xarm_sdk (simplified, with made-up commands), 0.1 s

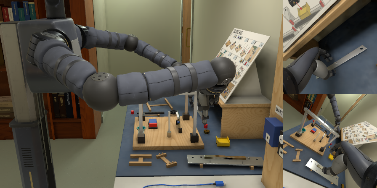R 568 -281 1023, 1 17 -99, 4 98 17, 41, tips 15 8 125, 15 86 126, 6 43 74, -10 40 66, -22 39 59. L 673 263 854, 0 0 -100, -100 -5 0, 35, tips 15 -22 125, 24 -71 125, 6 -72 126, -10 -40 66, -21 -39 59. Base. Camera 362 -1112 1362, 1 95 -30, 100 -2 -2
right.set_servo_cartesian([568.3, -280.9, 1023.2, 170.3, 0.1, 177.9])
right.set_gripper_position(365)
right.move_thumb(15.2, 8.2, 124.6)
right.move_index(14.9, 85.5, 125.6)
right.move_middle(6.2, 43.4, 74.2)
right.move_ring(-9.8, 40.1, 65.9)
right.move_little(-21.5, 38.9, 59.5)
left.set_servo_cartesian([673.2, 263.3, 854.1, 180.0, 0.0, -87.1])
left.set_gripper_position(308)
left.move_thumb(15.1, -21.9, 124.6)
left.move_index(23.8, -71.3, 125.3)
left.move_middle(5.9, -72.0, 125.8)
left.move_ring(-10.0, -40.2, 66.3)
left.move_little(-21.5, -39.3, 59.4)
base.move(0.0, 0.0, 0.0)

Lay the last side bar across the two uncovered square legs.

right.set_servo_cartesian([568.2, -281.0, 1023.3, 170.3, 0.1, 177.9])
right.set_gripper_position(363)
right.move_thumb(15.0, 8.6, 124.6)
right.move_index(14.8, 85.7, 125.6)
right.move_middle(6.2, 43.5, 74.3)
right.move_ring(-9.9, 40.1, 66.3)
right.move_little(-20.5, 39.0, 59.2)
left.set_servo_cartesian([673.1, 253.4, 852.9, 180.1, 0.0, -87.1])
left.move_thumb(14.9, -21.2, 124.5)
left.move_index(23.8, -71.4, 126.0)
left.move_middle(5.9, -71.9, 125.8)
left.move_little(-21.2, -38.7, 58.6)
